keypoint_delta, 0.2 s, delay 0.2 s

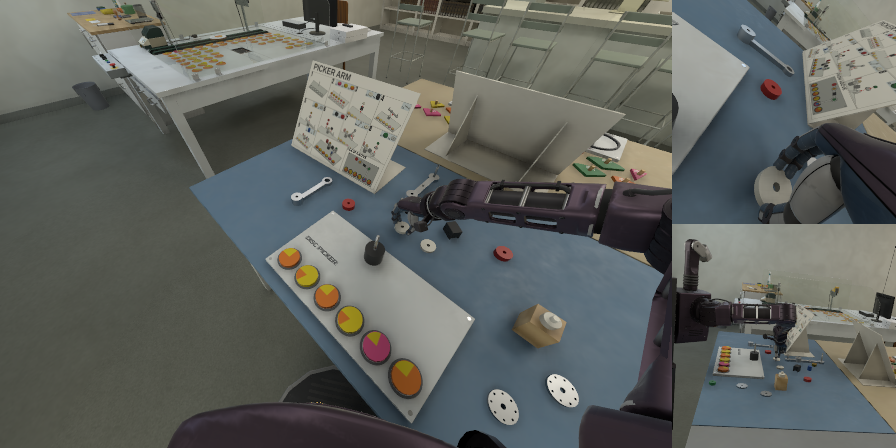R 182 479 385, 0 100 -1, -47 0 88, 32, tips 13 15 104, 20 59 105, 5 60 104, -8 33 52, -18 33 46. Base. Camera 510, 0 78 63, 100 0 0

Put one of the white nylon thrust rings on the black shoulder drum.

R493433493491501513513501490t501513498i499491498m500495499r500500498l500501497 B500500500
